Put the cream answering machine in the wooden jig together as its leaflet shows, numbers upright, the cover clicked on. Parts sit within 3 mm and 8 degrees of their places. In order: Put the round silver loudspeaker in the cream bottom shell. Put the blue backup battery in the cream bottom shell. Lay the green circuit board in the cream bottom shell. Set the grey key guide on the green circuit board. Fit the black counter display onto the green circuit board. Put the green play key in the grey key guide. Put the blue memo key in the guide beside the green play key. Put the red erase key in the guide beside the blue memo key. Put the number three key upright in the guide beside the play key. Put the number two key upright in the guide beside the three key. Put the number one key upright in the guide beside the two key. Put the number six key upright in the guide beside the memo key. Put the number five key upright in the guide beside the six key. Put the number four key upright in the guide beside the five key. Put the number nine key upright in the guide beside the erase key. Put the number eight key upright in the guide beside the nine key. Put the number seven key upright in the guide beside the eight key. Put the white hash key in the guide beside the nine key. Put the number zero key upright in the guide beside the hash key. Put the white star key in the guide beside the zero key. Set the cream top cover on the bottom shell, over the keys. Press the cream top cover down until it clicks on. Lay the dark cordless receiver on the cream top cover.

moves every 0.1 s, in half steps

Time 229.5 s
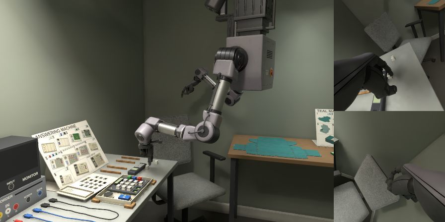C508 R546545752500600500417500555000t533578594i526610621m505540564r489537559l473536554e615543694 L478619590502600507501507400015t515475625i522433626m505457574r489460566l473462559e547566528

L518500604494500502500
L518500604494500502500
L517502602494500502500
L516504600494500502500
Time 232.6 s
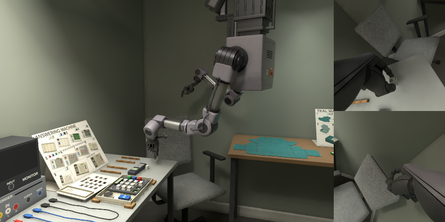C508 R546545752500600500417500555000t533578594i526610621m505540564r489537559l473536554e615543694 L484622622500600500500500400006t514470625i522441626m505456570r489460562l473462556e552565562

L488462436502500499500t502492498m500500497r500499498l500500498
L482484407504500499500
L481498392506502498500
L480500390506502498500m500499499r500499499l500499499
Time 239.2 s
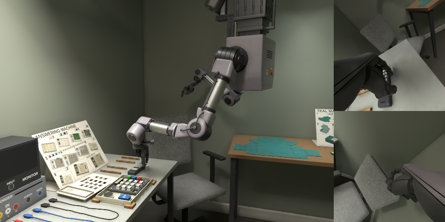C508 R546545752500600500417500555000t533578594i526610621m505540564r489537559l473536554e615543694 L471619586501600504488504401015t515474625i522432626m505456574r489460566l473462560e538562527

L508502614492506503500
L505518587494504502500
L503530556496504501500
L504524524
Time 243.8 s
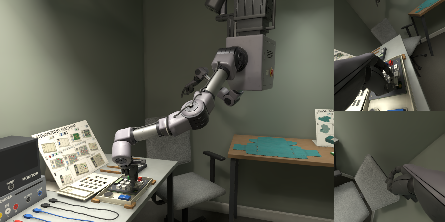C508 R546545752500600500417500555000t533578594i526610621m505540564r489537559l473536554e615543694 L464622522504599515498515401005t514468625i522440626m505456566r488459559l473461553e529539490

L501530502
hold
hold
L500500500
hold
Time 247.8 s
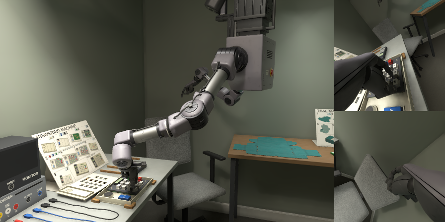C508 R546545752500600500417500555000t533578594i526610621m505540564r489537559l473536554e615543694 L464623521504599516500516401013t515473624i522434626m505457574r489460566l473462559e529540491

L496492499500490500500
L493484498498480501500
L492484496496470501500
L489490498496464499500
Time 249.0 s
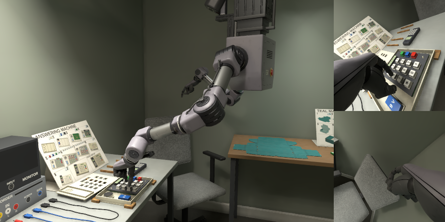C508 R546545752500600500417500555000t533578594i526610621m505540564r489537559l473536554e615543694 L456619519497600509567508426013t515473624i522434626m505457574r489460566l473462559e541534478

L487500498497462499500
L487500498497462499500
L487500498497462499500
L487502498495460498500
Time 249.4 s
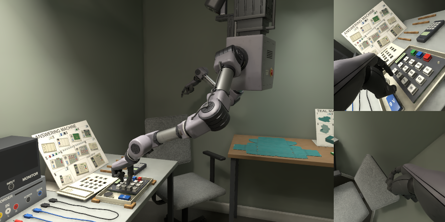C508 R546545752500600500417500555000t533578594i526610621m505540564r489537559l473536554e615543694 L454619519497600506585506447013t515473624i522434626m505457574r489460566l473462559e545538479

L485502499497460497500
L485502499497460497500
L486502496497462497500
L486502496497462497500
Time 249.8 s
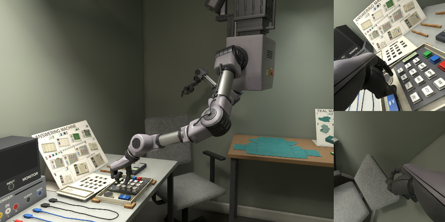C508 R546545752500600500417500555000t533578594i526610621m505540564r489537559l473536554e615543694 L450619518498600503596503473013t515473624i522434626m505457574r489460566l473462559e548545484

L486502496497462497500
L486500496499460496500
L486500496499460496500
L484500497499462496500
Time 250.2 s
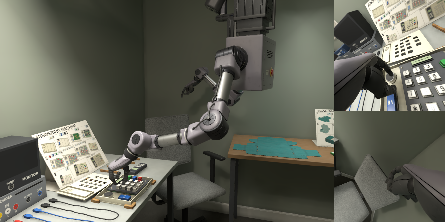C508 R546545752500600500417500555000t533578594i526610621m505540564r489537559l473536554e615543694 L447619517500600502600500502013t515473624i522434626m505457574r489460566l473462559e548550491

L485500499499462496500
L487500498499462496500
L486502496499462496500
L486500496499462496500
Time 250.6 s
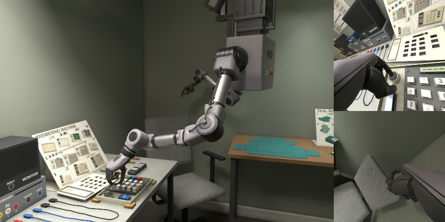C508 R546545752500600500417500555000t533578594i526610621m505540564r489537559l473536554e615543694 L444619517503600502595497530013t515473624i522434626m505457574r489460566l473462559e545554498

L487500498501462496500
L486500496501462496500
L486500496501462497500
L484498497501462497500
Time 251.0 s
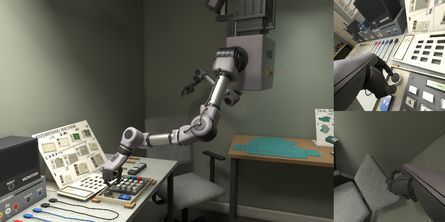C508 R546545752500600500417500555000t533578594i526610621m505540564r489537559l473536554e615543694 L442619516504600505583494555013t515473624i522434626m505457574r489460566l473462559e540556506

L486500496501462496500
L484500497501462496500
L486500496501464497500
L486500496501464497500
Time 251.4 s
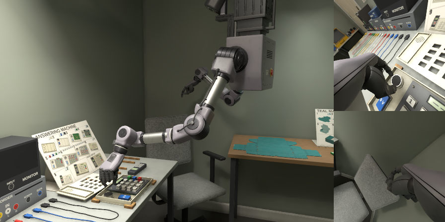C508 R546545752500600500417500555000t533578594i526610621m505540564r489537559l473536554e615543694 L439619516505600507564491576013t515473624i522434626m505457574r489460566l473462559e533557515

L486500496503462497500
L487500498503464497500
L490500497501470497500
L493500498499478498500
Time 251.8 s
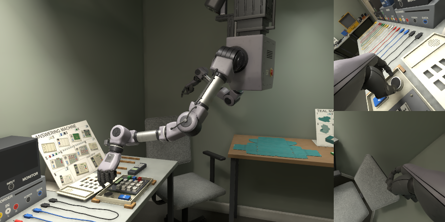C508 R546545752500600500417500555000t533578594i526610621m505540564r489537559l473536554e615543694 L436619515505599511544488589013t515473624i522434626m505457574r489460566l473462559e526555522

hold
L498500501500496500500
hold
hold
hold
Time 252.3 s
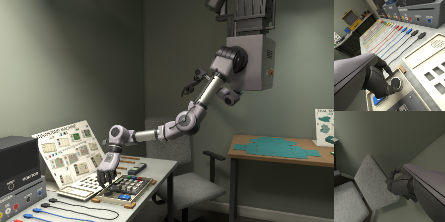C508 R546545752500600500417500555000t533578594i526610621m505540564r489537559l473536554e615543694 L436619515505599511541488591013t515473624i522434626m505457574r489460566l473462559e525554523

B507504500
B520510500
B534517500
B545522501
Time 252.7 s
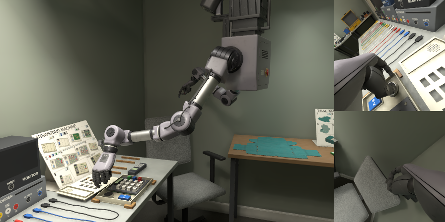C508 R538545753500600500417500555000t533578594i526610621m505540564r489537559l473536554e607543695 L428620516505599511541488591013t515473624i522434626m505457574r489460566l473462559e516554524

B550524501
B550524501
B546522501
B537518501
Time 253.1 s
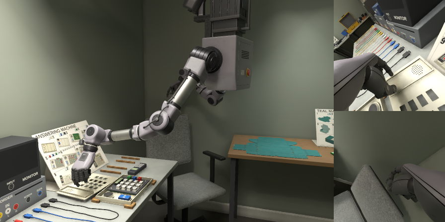C508 R514544756500600500416500555000t533578594i526610621m505540564r489537559l473536554e583543699 L404619519505599511540488591013t515473624i522434626m505457574r489460566l473462559e494554527

B524512500
hold
hold
hold
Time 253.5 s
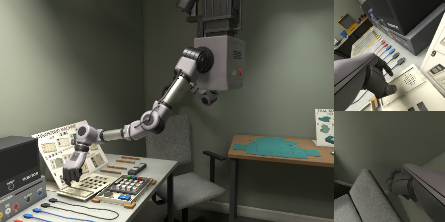C508 R507545757500600500416500555000t533578594i526610621m505540564r489537559l473536554e576543699 L398619519505599511540488591013t515473624i522434626m505457574r489460566l473462559e487554528

hold
hold
hold
hold
hold
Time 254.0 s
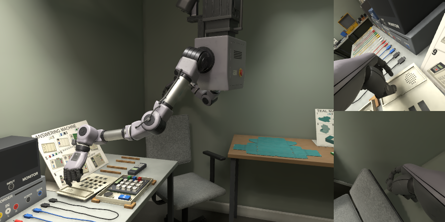C508 R507545757500600500416500555000t533578594i526610621m505540564r489537559l473536554e577543699 L398619519505599511540488591013t515473624i522434626m505457574r489460566l473462559e487554528

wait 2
Lt500504501i501494501m500500504
Lt500516502i502481502m500498520
Lt500529501i503472501m500478542
Lt500533498i503468498m500445545
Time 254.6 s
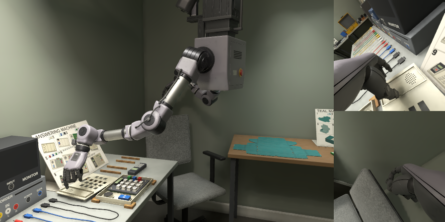C508 R507545757500600500416500555000t533578594i526610621m505540564r489537559l473536554e577543699 L398619519505599511540488591048t515493626i524412628m505448606r489460566l473462559e487554528

Lt500525497i502478497m500446531
Li501488497m500458510
Lm500481500
hold
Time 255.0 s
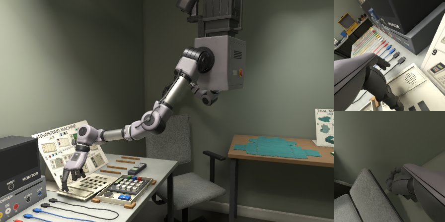C508 R507545757500600500416500555000t533578594i526610621m505540564r489537559l473536554e577543699 L398619519505599511540488591096t515512623i526397625m505396625r489460566l473462559e487554528

L500502500t500499500i500501500m500502499
L499518503t500496501i500504500m500508500
L499534503t500492501i499507500m500511500
L499542503t500492501i499507499m500511500
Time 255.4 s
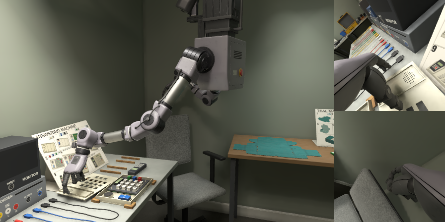C508 R507545757500600500416500555000t533578594i526610621m505540564r489537559l473536554e577543699 L398624520505599511540488591087t515506624i525404627m505404625r489460566l473462559e486554530

L499536503t500493500m500505500
L499522503502500499500t500495500i500500499m500504500
L498508501t500495500i500501500
L499508498i500502500m500503500
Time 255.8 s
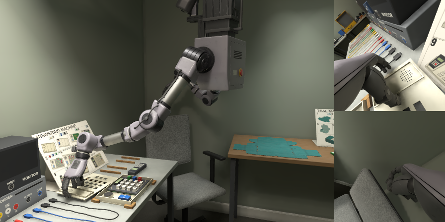C508 R507545757500600500416500555000t533578594i526610621m505540564r489537559l473536554e577543699 L397628520505599512540487591076t515499624i525407626m505409625r489460566l473462559e484554533

L500514500t500490501i500506500m500505500r500500498l500500498
L501514502t500497500i500502500m500503500r500500501l500501500
L498508501t500495500i500503500m500505500r500500501l500500501
L500504500t500495500i500505500m500507500r500500501l500500501
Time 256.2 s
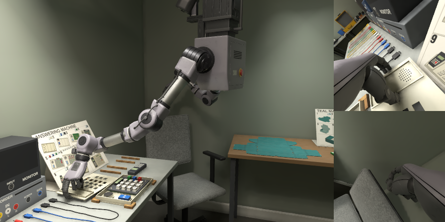C508 R507545757500600500416500555000t533578594i526610621m505540564r489537559l473536554e577543699 L397631520505599512540487591066t515494625i524412626m505414625r489460566l473463560e483553535

L502504499t500491500i499509500m500510500
Lt500501500i499511500m500499500
Lt501488500i500503500m500505499r500500499l500500499
Lt501475498i500507500m500510498r500500497l500500497
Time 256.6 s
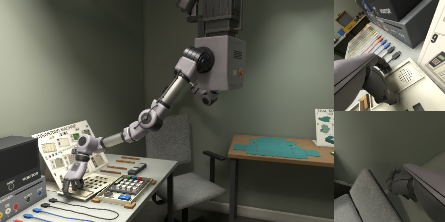C508 R507545757500600500416500555000t533578594i526610621m505540564r489537559l473536554e577543699 L397631520505599512540487591063t515494625i524416626m505416625r489460566l473462559e483553535

Lt502464494i499510499m500515497
Li499512499r500500497
L502504499498500501500t503466494i499514499m500516497r500500497l500500498
Li499515499m500517497l500500498
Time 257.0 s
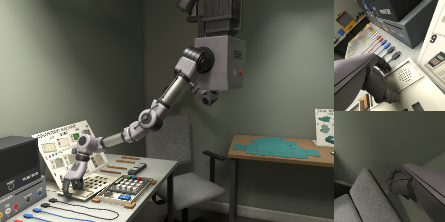C508 R507545757500600500416500555000t533578594i526610621m505540564r489537559l473536554e577543699 L397631520505599512540487591060t514491625i524416626m505416625r489460562l473462556e483553535

L502504499r500500497l500500498
Lr500499497l500500498
hold
Li499515498r500499497l500499498
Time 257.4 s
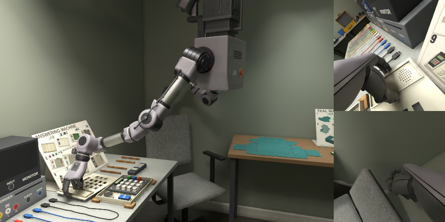C508 R507545757500600500416500555000t533578594i526610621m505540564r489537559l473536554e577543699 L397631520505599512540487591060t514492625i524416626m505416625r488459558l473462554e483553535

hold
hold
Lt504466494r500499499l500499499
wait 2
L502500499l500499499
L502492499
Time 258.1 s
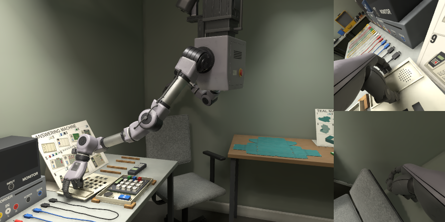C508 R507545757500600500416500555000t533578594i526610621m505540564r489537559l473536554e577543699 L397631520505599512541487591060t515492625i524416625m505416625r488458556l472461552e484553535

L502474499
L503456497
L525452487500498500500
L555462474500496500500
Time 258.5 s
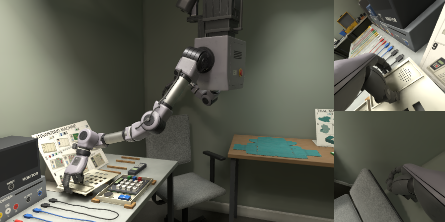C508 R507544757500600500416500555000t533578594i526610621m505540564r489537559l473536554e577543699 L399623519504599511540488591060t515492625i524416625m505416625r488458556l472460551e488555528

L581480465501494497500
L592494461501492497500
L595498458502490499500
L592500459502490499500
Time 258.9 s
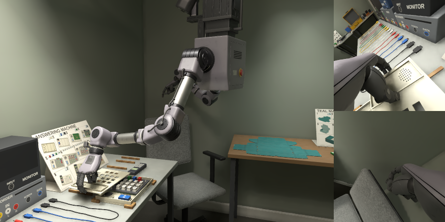C508 R507544757500600500416500555000t533578594i526610621m505540564r489537559l473536554e577543699 L418621511504599511535488593060t515492625i524416625m505416625r488458556l472460551e505556509

L573500468
L551500478501496497500
L528500488
hold
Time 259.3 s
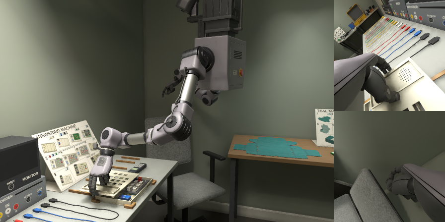C508 R507545757500600500416500555000t533578594i526610621m505540564r489537559l473536554e577543699 L430621506504599511531488594060t515492625i524416625m505416625r488458556l472460551e513553498

hold
hold
B499499500
B492493500
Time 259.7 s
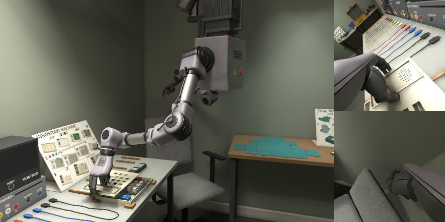C508 R508545757500600500416500555000t533578594i526610621m505540564r489537559l473536554e577543699 L430620506504599512531488594060t515492625i524416625m505416625r488458556l472460551e513553498

B482484500
B473476499
B471473499
L502500499 B477479499
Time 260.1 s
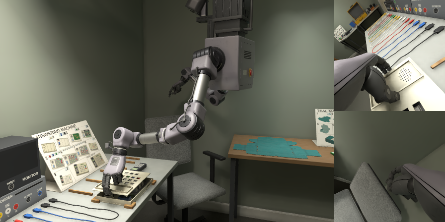C508 R523545759500600500417500555000t533578594i526610621m505540564r489537559l473536554e590543701 L445621509505599512531488594060t515492625i524416625m505416625r488458556l472460551e526553500

hold
hold
hold
hold
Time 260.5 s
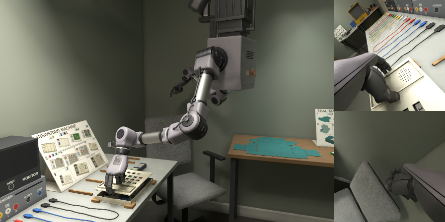C508 R524545759500600500417500555000t533578594i526610621m505540564r489537559l473536554e593543702 L446621509504599511531488594060t515492625i524416625m505416625r488458556l472460551e529552500

hold
hold
hold
hold
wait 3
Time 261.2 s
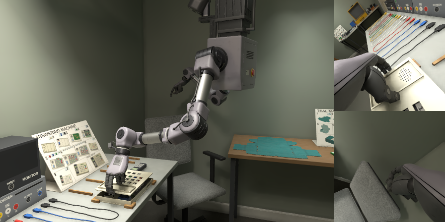C508 R524545759500600500417500555000t533578594i526610621m505540564r489537559l473536554e593543702 L446621509504599512531488594060t515492625i524416625m505416625r488458556l472460551e529552500

L500514500
L500526500502500499500
L502524499
L500512500
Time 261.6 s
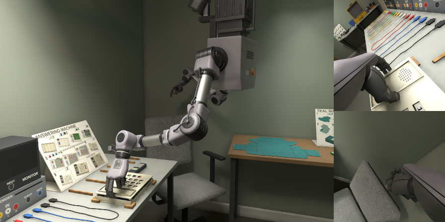C508 R524545759500600500417500555000t533578594i526610621m505540564r489537559l473536554e593543702 L446625509505599512531487594060t515492625i524416625m505416625r488458556l472460551e529554502

L500508500
L500508500
L500506500
hold
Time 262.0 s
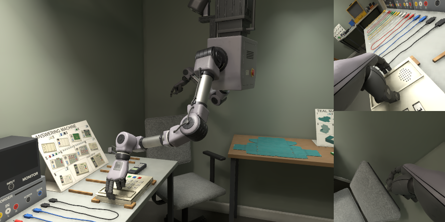C508 R524545759500600500417500555000t533578594i526610621m505540564r489537559l473536554e593543702 L446626509505599512531487594060t515492625i524416625m505416625r488458556l472460551e529555503

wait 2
Lt501483499i500507500m500509499
Lt501500500i500501500m500501500
Lt500501500i500499500m500499500
hold
